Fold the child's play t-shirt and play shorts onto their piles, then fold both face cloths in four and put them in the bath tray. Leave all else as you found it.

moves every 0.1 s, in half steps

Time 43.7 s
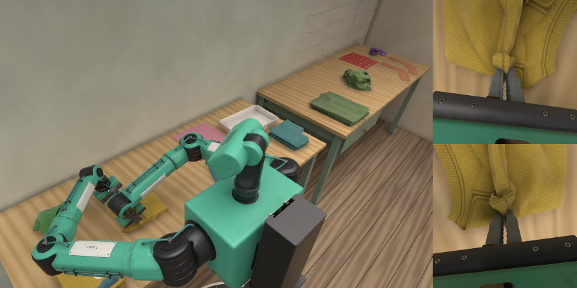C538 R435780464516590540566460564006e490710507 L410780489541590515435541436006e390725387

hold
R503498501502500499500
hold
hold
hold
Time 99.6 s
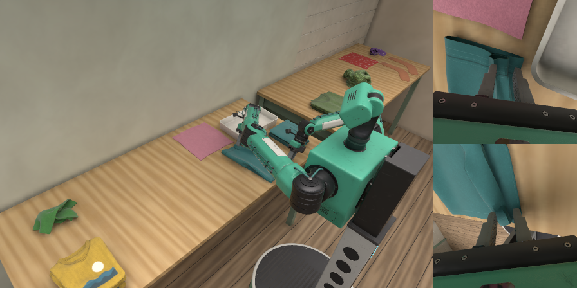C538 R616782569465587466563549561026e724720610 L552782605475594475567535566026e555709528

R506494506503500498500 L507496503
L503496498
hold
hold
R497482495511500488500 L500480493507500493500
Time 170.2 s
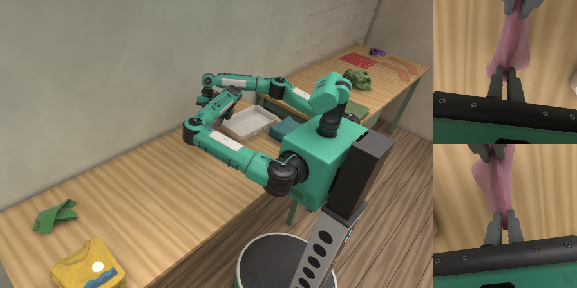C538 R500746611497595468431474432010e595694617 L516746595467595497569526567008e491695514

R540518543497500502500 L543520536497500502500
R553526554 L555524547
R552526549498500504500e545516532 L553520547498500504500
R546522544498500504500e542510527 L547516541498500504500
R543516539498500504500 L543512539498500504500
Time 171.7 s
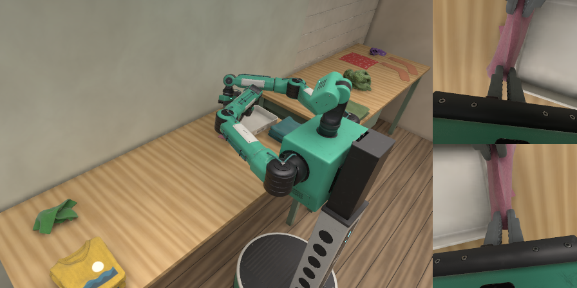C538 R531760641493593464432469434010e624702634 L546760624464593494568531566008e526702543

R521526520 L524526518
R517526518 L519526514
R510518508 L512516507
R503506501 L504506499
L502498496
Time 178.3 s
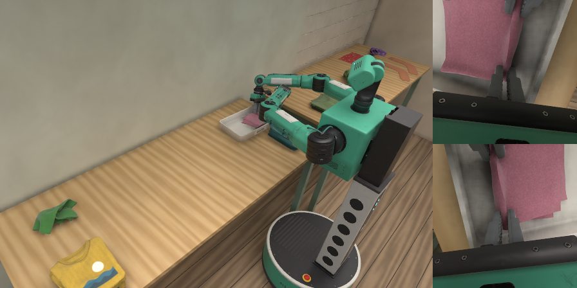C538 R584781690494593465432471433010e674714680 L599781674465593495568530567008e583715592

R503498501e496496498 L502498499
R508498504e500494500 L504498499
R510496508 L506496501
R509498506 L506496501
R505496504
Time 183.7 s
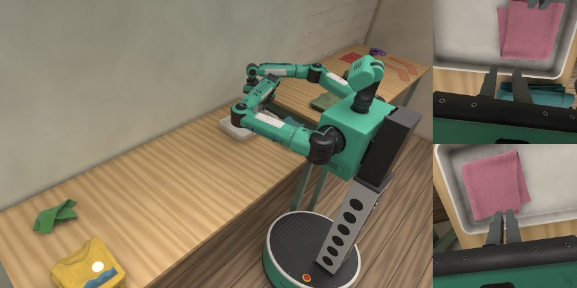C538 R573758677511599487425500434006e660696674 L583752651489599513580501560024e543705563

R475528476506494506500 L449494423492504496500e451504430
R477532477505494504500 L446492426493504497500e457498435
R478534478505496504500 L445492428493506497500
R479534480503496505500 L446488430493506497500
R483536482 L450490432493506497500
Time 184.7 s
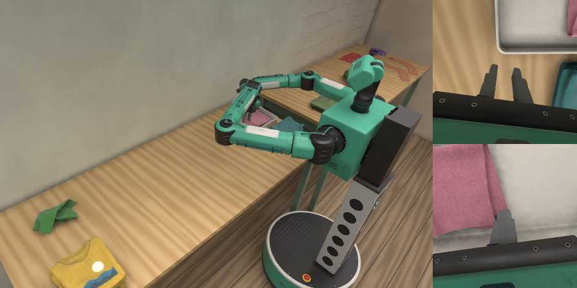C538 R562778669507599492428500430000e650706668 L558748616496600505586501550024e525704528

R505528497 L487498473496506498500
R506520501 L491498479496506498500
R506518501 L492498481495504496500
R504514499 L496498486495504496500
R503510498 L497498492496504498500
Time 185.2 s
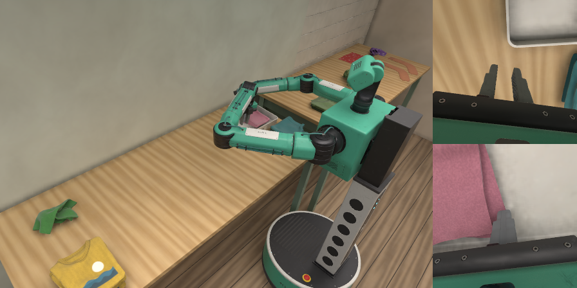C538 R563785669507599492428500430000e650710667 L555748611500600501589500546024e523705523

R503506498 L501498497497504499500
hold
hold
L502498499
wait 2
L504498502
hold
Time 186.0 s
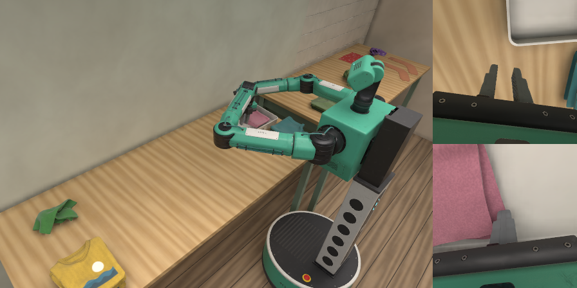C538 R563785669507599492428500430000e650710667 L554748610500600500590500544024e523705523

L506498501
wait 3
R503502501
hold
R504502502
R502502503
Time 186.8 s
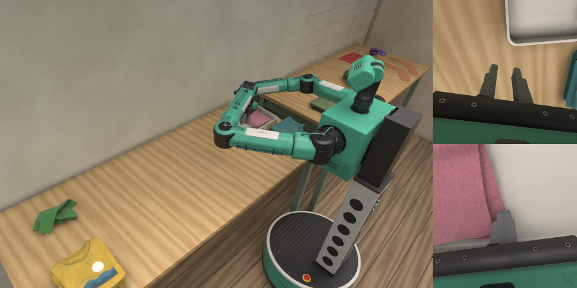C538 R563785669507599492429500430000e650710667 L555748610500600500590500544024e524705524

R503502508
R502502511
R502502513
R503502515
R502502518
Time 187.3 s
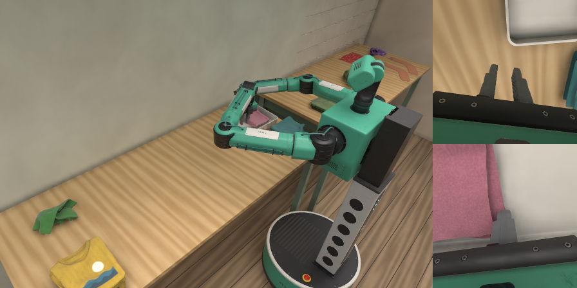C538 R563785671507599492428500430000e650711667 L555748610500600500590500544024e524705524

R503502519
R503504512
hold
hold
hold
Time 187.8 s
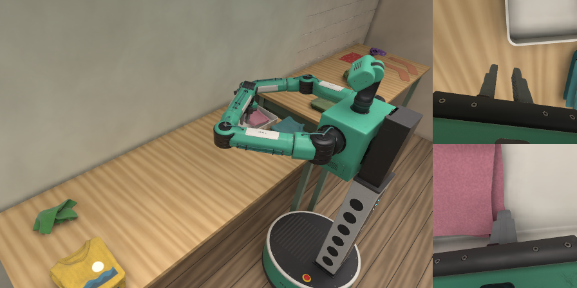C538 R563785674507599492428500430000e650711666 L555748610500600500590500544024e524705524

R504482499
R507458500
R509432499503504501500e512460511
R513418498504510502500e516450516
R518412495504512502500e522448519
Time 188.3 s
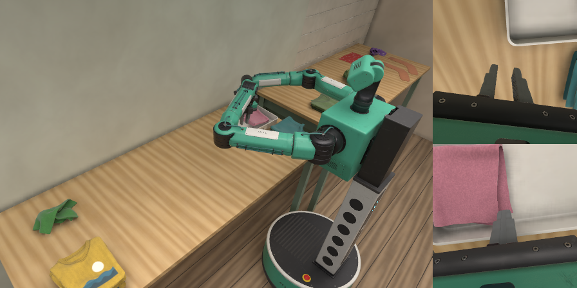C538 R564773675506600494426500433000e653703670 L555748611500600500590500544024e524705524

R523416492504514502500 L502498499
R528428488504522502500
R530438487503530501500
R534448487503534501500
R533450485503536501500
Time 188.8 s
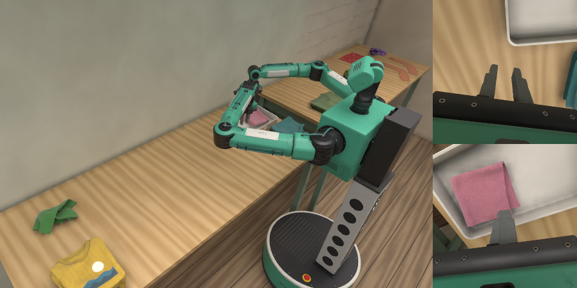C538 R572755672503600497412501453000e662693675 L555748611500600500590500544024e524705524

R534452482501536502500
R533458478501536502500
R535462477503536501500e526470509
R535464477503536501500
R538468477503536501500
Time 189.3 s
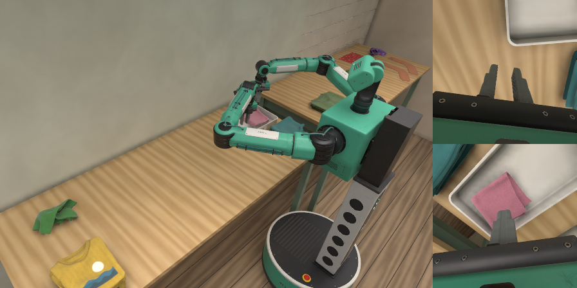C538 R580744666501600498401500485000e672685679 L555748611500600500590500544024e524705524

R539474476503534501500
R542478477503534501500
R541484475503532501500
R528492481500522500500
hold
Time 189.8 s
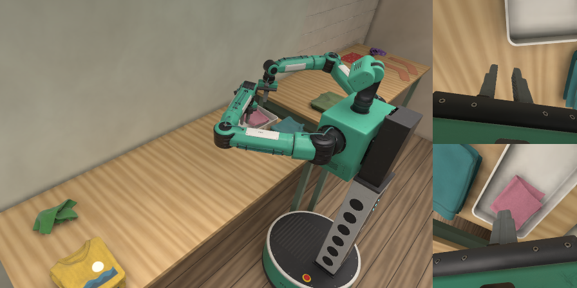C538 R589740661500600500400500510000e680682682 L555748611500600500590500544024e524705524

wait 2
L502498499
hold
R504498499
R504498502
R504498502
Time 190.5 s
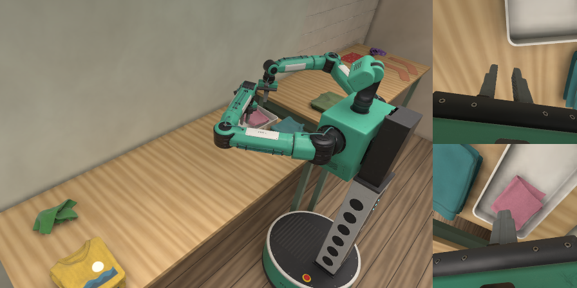C538 R589741661500600500401500510000e680682682 L555748611500600500590500544024e524705524

hold
hold
hold
B500501500
B500504500
B500509500
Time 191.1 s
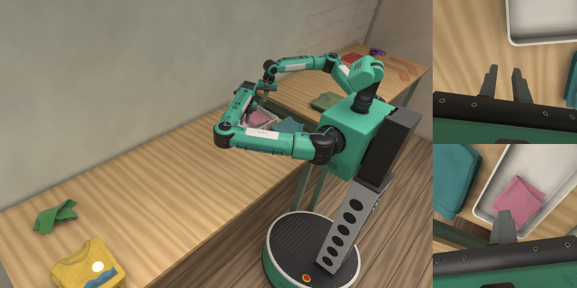C538 R589741661500600500401500510000e680682681 L554748610500600500590500544024e523705523

B500514500
B500519500
B500523500
B500528500
B501533500
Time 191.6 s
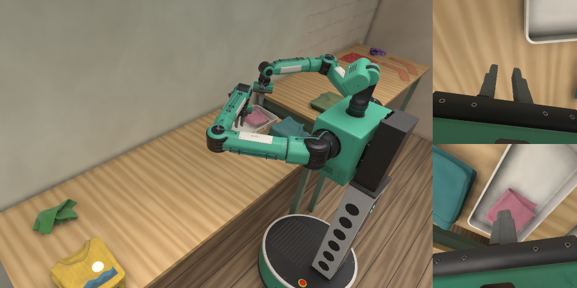C538 R580741653500600500400500510000e672682674 L546748602500600500590500544024e516705516

B501538500
B500542500
B500545501
B500549501
B501553500
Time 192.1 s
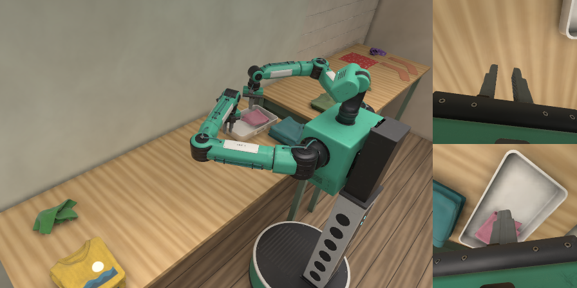C538 R563740636500600500400500510000e656682659 L529748586500600500590500544024e500705500

B501557500
B500560500
B500564500
B500566500
B501568501
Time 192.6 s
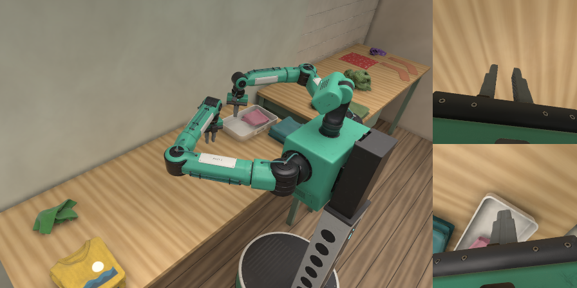C538 R540740614500600500400500510000e633682637 L505748563500600500590500544024e476705478

B501571501
B501573500
B500574500
B500576501
B500577501
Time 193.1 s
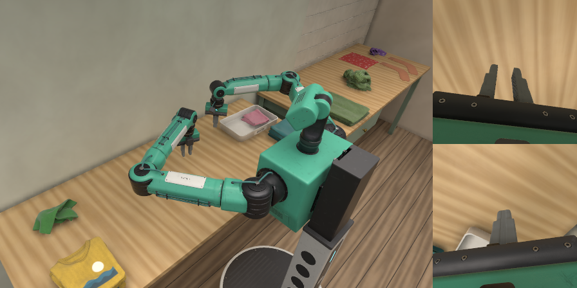C538 R511740586500600500400500510000e605682610 L477748536500600500589500545024e449705451

B501577500
B501578500
B501577500
B500579501
B500578501
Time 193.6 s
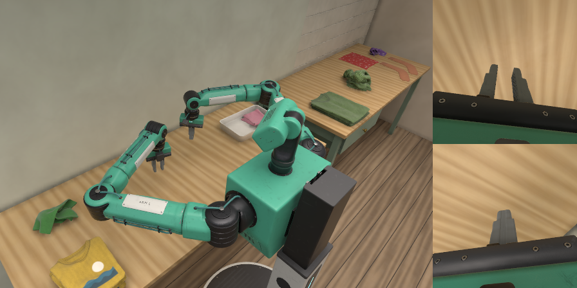C538 R481741558500600500400500509000e575682581 L447748507500600500589500545024e419705423

B501577500
B501576500
B501574500
B500572501
B500570501
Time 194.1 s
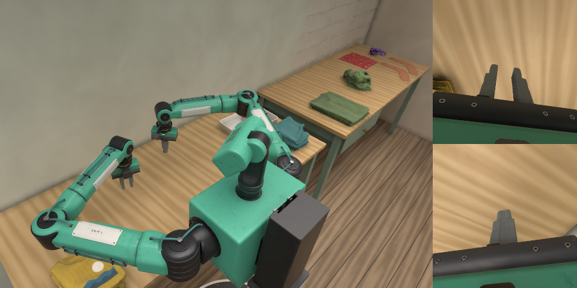C538 R456741533500600500400500509000e547682554 L421748482500600500589500545024e391705395

B500569500
B501566500
B501564500
B501560500
B500557500
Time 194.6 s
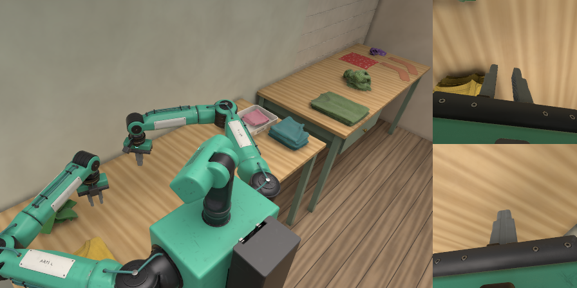C538 R429741507500600500400500509000e522682530 L395748456500600500589500545024e366705371

B500554501
B500550501
B501545500
B501542500
B500537500
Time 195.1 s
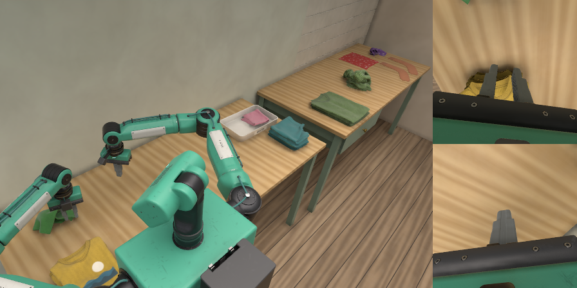C538 R412740491500600500400500509000e503682512 L378748440500600500589500545024e348705353

B500533500
B500528500
B500524500
B500519500
B500515500
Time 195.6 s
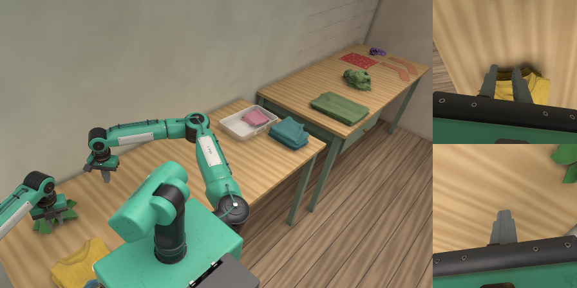C538 R402740481500600500400500509000e493682502 L368748430500600500589500545024e338705343

B500510500
hold
hold
hold
R481512508500512500540 L489502509500514500526
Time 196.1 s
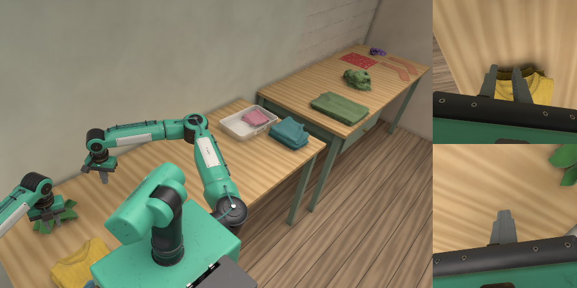C538 R400741480500600500400500510000e491682501 L366748429500600500590500544024e336705341

R457526514500522500500 L472508516500528500500
R443530516500528500500 L464514519500536500500
R445526515500528500500 L466514520500536500500
R450524514501528502500 L467510519501536502500
R451526513501528502500 L467510519501536502500
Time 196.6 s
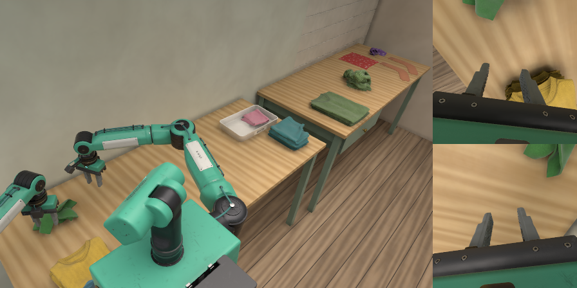C538 R386748484500600500406500534040e480687497 L357752434500600500599500514050e336706344

R451524513501528502500e447514475 L466510518500536500500
R448526513501526502500e445512472 L466512518500536500500
R446524512501526502500 L466512518501536502500
R446522512500528500500 L466512518501534502500
R446522512500528500500 L467512519500534500500
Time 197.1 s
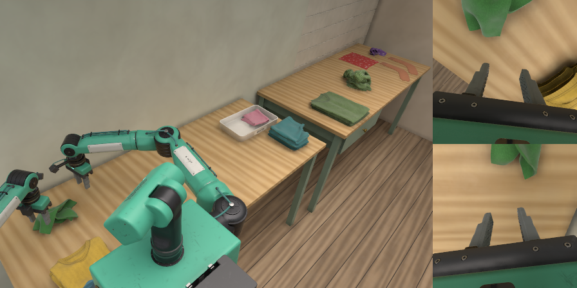C538 R372755488500600499418501557040e466690489 L348755439500600500598500481050e337707346

R446526512501528502500 L467510522500536500500
R447526511501526502500 L467510522501536502500
R453522509501526502500 L470508520501532502500
R474512505501516502500 L482504512501520502500
R494502502
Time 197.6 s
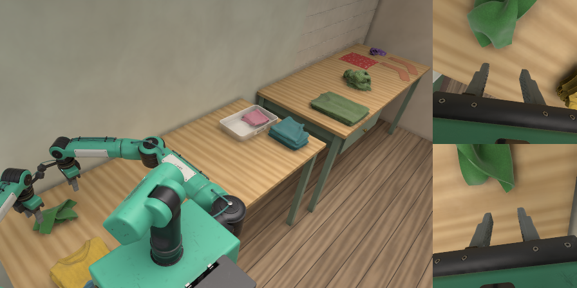C538 R360761490500600499430500572040e453696479 L340758444500600500590500457050e339708351

hold
L504498499500500500500
hold
R502498499
R500500500500502500491 L503500501500500500491
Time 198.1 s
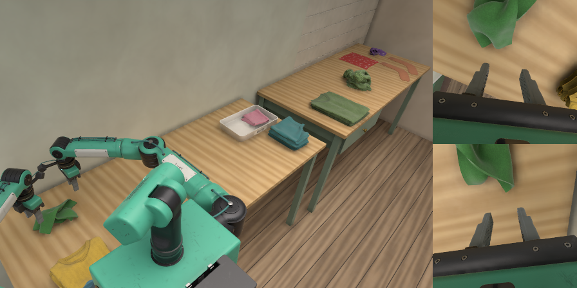C538 R360761490500600500430500572038e453696480 L340758444500600500590500457050e339708351

R492508498500514500500 L510510508500494500500e504498514
R481520496500528500497 L517520518500490500491e509508525
R475526495500534500500 L519526521500488500491e512516528
R477528498500536500500 L518530519500486500500e512518528
R484528498501536502500 L512532514501486502500
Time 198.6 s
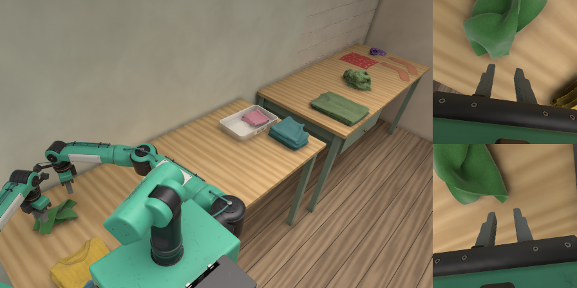C538 R355766490500600499448501586028e447701473 L343764448500600500594500465032e340710355

R492530498503534501500 L511534509501488502500
R496530501503524501500 L509536506500490500500
R497532499500514500500 L507538503
R499532498 L503540501
R499530498 L503538501
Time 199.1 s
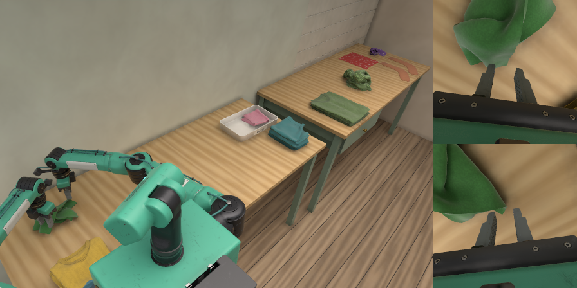C538 R353776490500600500466500594028e443707467 L344775450500600500596500471032e342715356

R502518499 L504524502
R503504498
hold
hold
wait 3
R506496498
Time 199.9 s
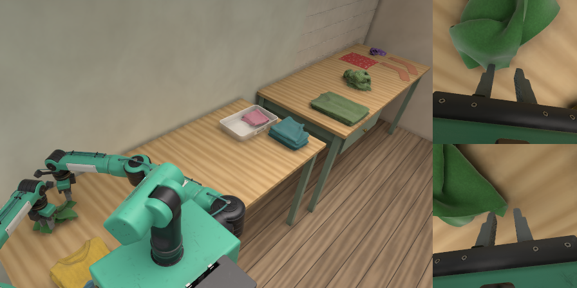C538 R352778490500600500465500594028e442708466 L345778450500600500596500471032e342717357

hold
hold
R506498498
L502498499
R505504497 L504504499
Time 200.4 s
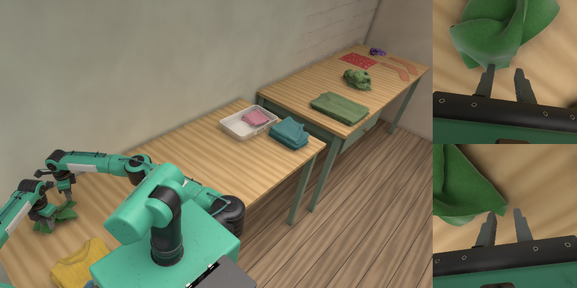C538 R352778490500600500465500594028e442708466 L345777450500600500596500471032e342717357

R501516494 L507516503
R501526494 L509526503
R502526496 L508528504
R505522497 L507524503
R505518497 L506520501
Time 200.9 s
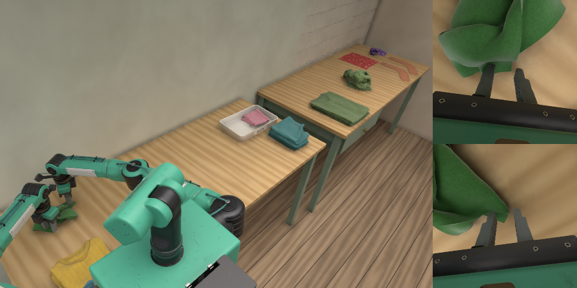C538 R352783490500600500465500594028e440712463 L346784451500600500596500471032e343720358

R506518498 L504518499e504504507
R505518497 L504516499
R505512497 L503510501
hold
R506510498 L502506499
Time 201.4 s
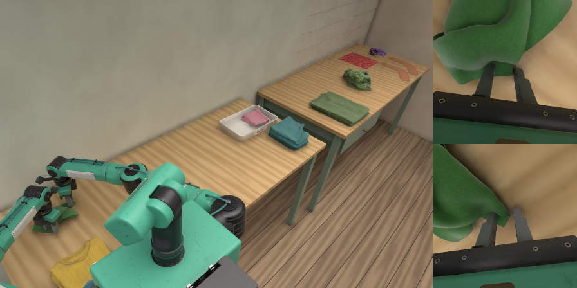C538 R352786490500600500465500594028e439714460 L346786451500600500596500471032e344720358

hold
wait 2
R506510498500500500497 L502506499500500500497
hold
R508508497 L502504499
R506508498502500499497 L502504499499500498497
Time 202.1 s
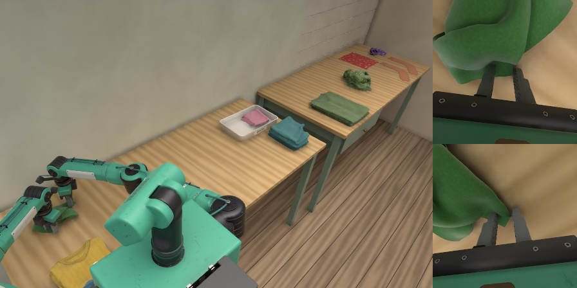C538 R352786489499600499465501594022e439714460 L346786451499600501596501471026e344720358

hold
R507508500503500501497 L503504498499500498497
hold
R506508501502502499497 L504504499499500498497
hold
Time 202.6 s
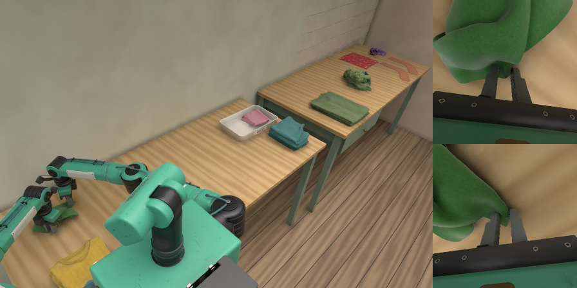C538 R352786489500600499466501594017e439714461 L346786451499600501596501471021e344720358

R504508499502500499497 L502504499499500498497
hold
R507508500501500502497 L503504501497500499497
hold
R507510500502500499497 L504504499500500500497
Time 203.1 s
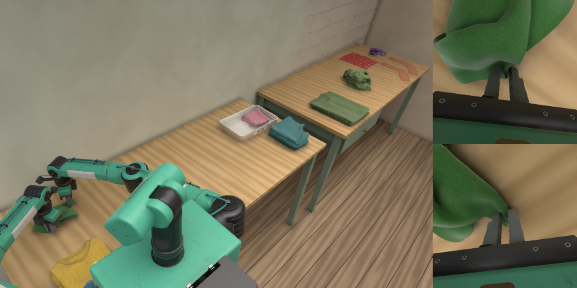C538 R352786489499600499465500594009e440714461 L346786451499600500596500471012e344720359

R507508500502500499500
L502506499499500498497
hold
L503504498500500500497
L503506498500500500500
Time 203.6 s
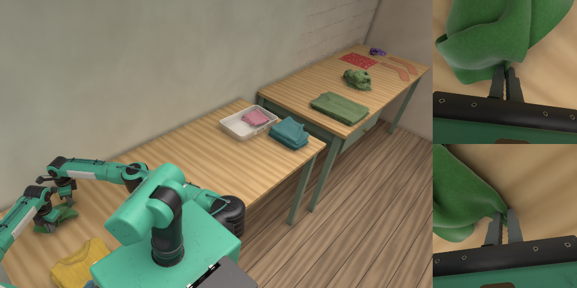C538 R352786489499600500465500594009e440714461 L346786451499600501596501471005e344720358

L502506499
hold
hold
R510508501 L500506500500500500508
hold
